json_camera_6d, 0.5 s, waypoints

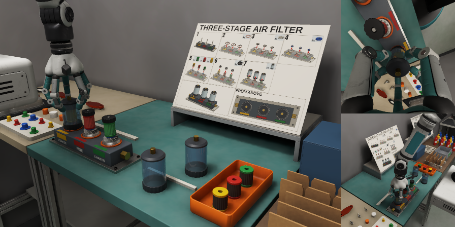R -301 -31 896, 3 94 33, -85 -15 51, 61, tips 0 -38 146, 36 -12 146, 23 31 147, -23 31 146, -36 -11 146. Base. Camera 391, -3 -94 -33
{"arm": {"position": [-0.301, -0.031, 0.896], "rotation": [-0.529, 0.296, -0.796, -0.848, -0.154, 0.506], "gripper": 0.061, "thumb": [0.000, -0.038, 0.146], "index": [0.036, -0.012, 0.146], "middle": [0.023, 0.031, 0.147], "ring": [-0.023, 0.031, 0.146], "little": [-0.036, -0.011, 0.146]}, "base": [0.000, 0.000, 0.000]}

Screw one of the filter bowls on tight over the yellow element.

{"arm": {"position": [-0.301, -0.032, 0.896], "rotation": [0.134, 0.330, -0.934, -0.991, 0.069, -0.118], "gripper": 0.061, "thumb": [0.000, -0.037, 0.146], "index": [0.035, -0.011, 0.146], "middle": [0.022, 0.030, 0.147], "ring": [-0.022, 0.030, 0.146], "little": [-0.037, -0.011, 0.146]}, "base": [0.000, 0.000, 0.001]}
